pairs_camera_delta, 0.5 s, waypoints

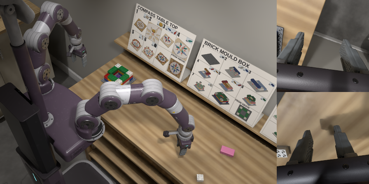R 215 287 1587, -2 65 76, -17 -75 64, 42. L -359 -183 1915, -2 66 75, -85 -40 34, 70. Base. Camera 1448, 2 -66 -75

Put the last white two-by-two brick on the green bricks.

R: position x=+84 y=+96 z=-67 rotation rx=-0.4 ry=+4.5 rz=+4.6 | L: position x=+0 y=+0 z=+0 | base forward=+0 left=+0 turn_left=+0.0
